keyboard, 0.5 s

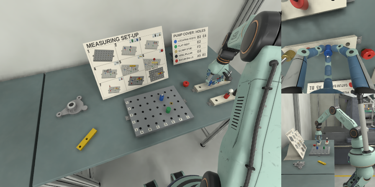R 401 581 541, 0 100 1, -93 0 36, 20, tips 0 -18 147, 15 9 147, -16 9 147. Base. Head -18 52. Camera 624, 0 79 62, 100 0 0

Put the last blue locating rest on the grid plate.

> r9 x18 thumb 0 11 -4 index -9 -5 -7 middle 12 -7 -7
